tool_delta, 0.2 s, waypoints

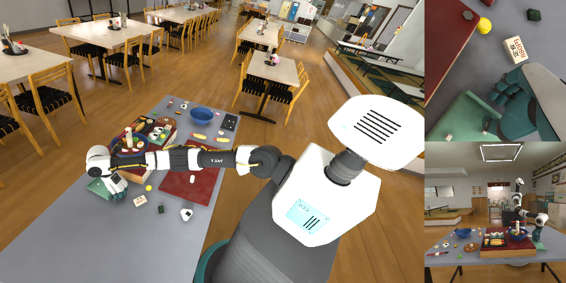R -305 820 541, -32 94 11, 89 34 -31, 25, tips 15 27 124, 21 67 125, 4 67 125, -12 67 122, -27 69 109. Base. Camera 1602, 11 64 76, 99 -17 0

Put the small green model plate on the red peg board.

R500500500500500500491t500504500i500496500m500495500r500495500l500495500 B500500500
